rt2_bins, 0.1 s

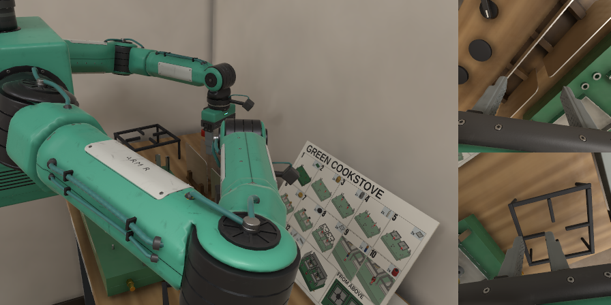R 391 -313 212, 0 0 -100, -35 -94 0, 30. L 584 137 189, -1 0 -100, -89 -46 1, 76. Base. Camera 32 -901 717, 45 79 -42, 87 -48 3

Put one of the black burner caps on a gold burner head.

0 128 128 128 128 128 128 184 140 135 127 128 127 116 78 128 128 128
